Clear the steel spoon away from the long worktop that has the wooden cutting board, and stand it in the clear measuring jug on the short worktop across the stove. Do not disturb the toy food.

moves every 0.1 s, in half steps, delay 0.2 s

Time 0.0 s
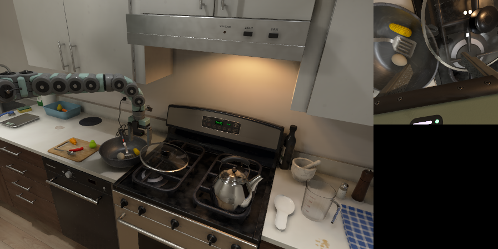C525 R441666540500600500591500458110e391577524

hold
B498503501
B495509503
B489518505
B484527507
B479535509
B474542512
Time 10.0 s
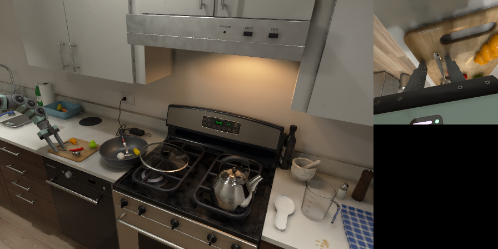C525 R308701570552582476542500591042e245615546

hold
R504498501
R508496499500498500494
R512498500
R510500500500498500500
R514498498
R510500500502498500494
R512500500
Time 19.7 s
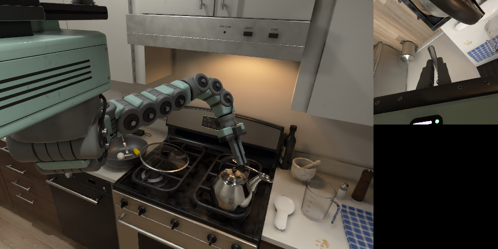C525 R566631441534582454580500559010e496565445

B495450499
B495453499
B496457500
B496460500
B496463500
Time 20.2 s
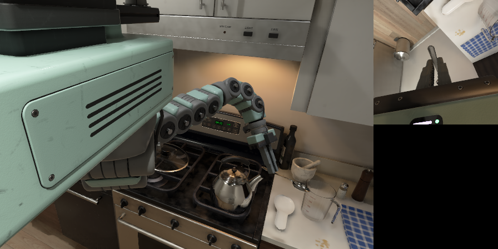C525 R591631430534582454580500559010e521565434

B497466500
B498470500
B498474499
B497478499
B498482500
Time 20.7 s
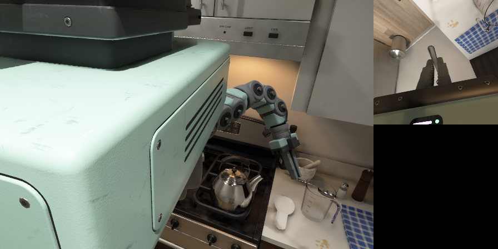C525 R608631423534582454581500559010e538565427

B499486500
B499490500
B499493500
hold
hold
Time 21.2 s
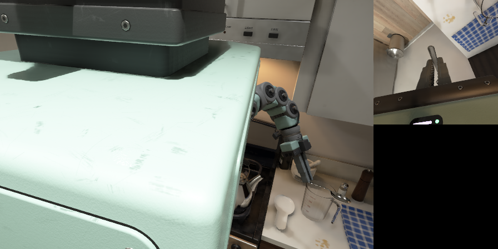C525 R615631420534582454581500559010e545565424

hold
hold
R504498503502502498500
R507498505506506499500
R511498510510510500500
R514496512512512498500
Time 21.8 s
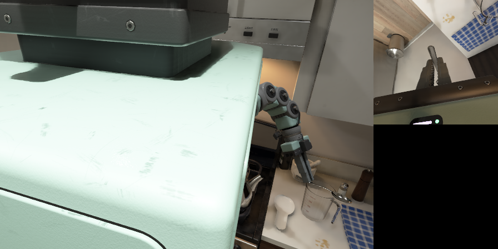C525 R616631420533583455582499558010e546565424

R518496517517516497500
R521496519521518497500
R525496522525520496500
R526496526525522496500
R529496525525524496500
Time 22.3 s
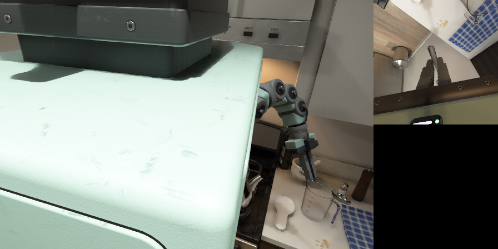C525 R621630425529589464589488544010e553561422

R528494527527526496500
R528496527527524494500
R530494527527524494500
R531494525527524494500e525500482
R532494527529524494500e525512480
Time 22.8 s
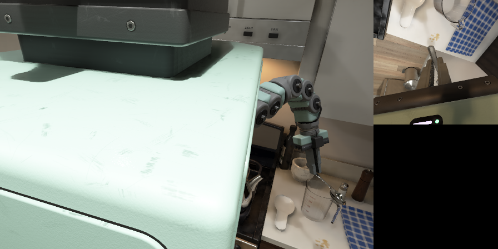C525 R628629432527594479596477518010e562557418

R530496527527524496500e525508482
R530494527527524496500e523500481
R528498527527524496500
R528500527527524494500
R530496527527522494500
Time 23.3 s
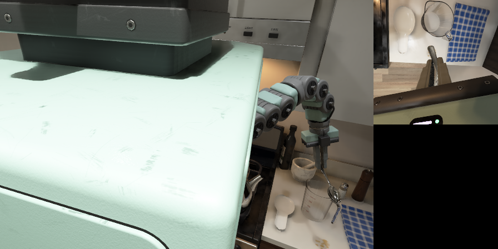C525 R636627439527596497595472489010e569557413

R531494525525524494500
R531494525525524494500
R530496529527524494500
R530498527527524494500
R530496527527524494500
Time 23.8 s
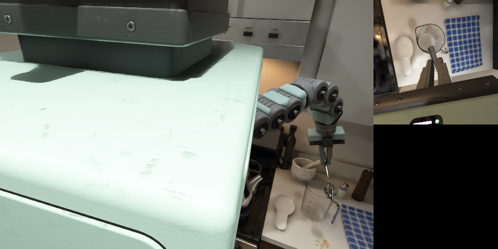C525 R644626446533594513589474462010e572556410

R529498525527524496500
R531500525527524494500
R533502525527524494500
R530502527527524494500
R531506523525524494500
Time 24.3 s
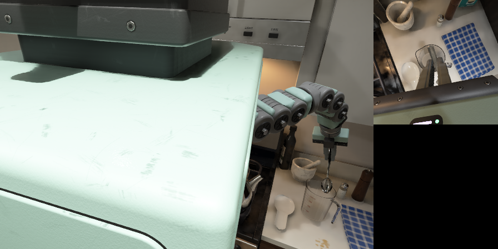C525 R653626454541587527576483438010e574557407

R527510522525522494500
R527512520525522494500e494552499
R524514518523520495500
R518516513517514497500
R512514512510510498500
